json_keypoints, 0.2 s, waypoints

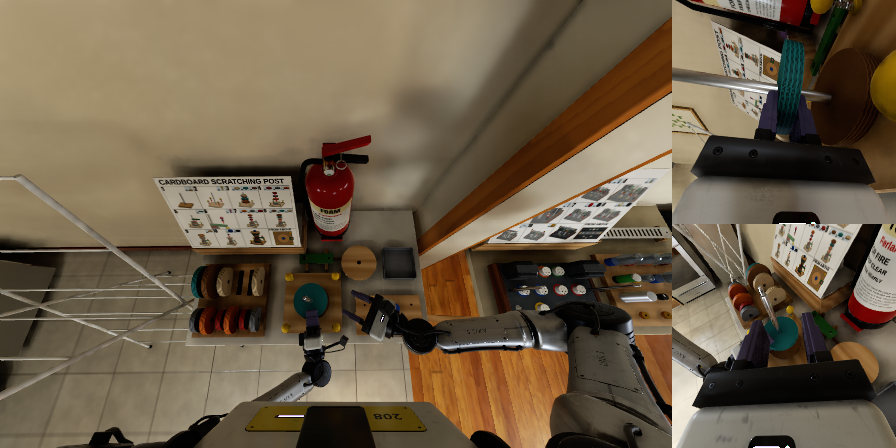R 233 -43 282, 42 86 -28, 90 -44 0, 42. L 206 82 80, 99 12 0, 0 0 -100, 17. Base. Head 0 69. Camera 216 0 911, 36 0 -93, 0 -100 0
{"right": {"points": [181.6, -146.5, 315.9, 204.7, -29.5, 282.4, 260.3, -56.9, 282.3]}, "left": {"points": [87.3, 68.1, 80.0, 206.4, 82.3, 61.3, 206.4, 82.3, 98.6]}, "base": [0.0, 0.0, 0.000], "head": [0.001, 1.201]}

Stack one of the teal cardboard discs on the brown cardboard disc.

{"right": {"points": [181.6, -146.7, 315.0, 204.9, -29.6, 281.7, 260.4, -57.2, 281.5]}, "left": {"points": [87.3, 68.1, 58.3, 206.4, 82.3, 42.2, 206.5, 82.3, 73.7]}, "head": [0.006, 1.201]}
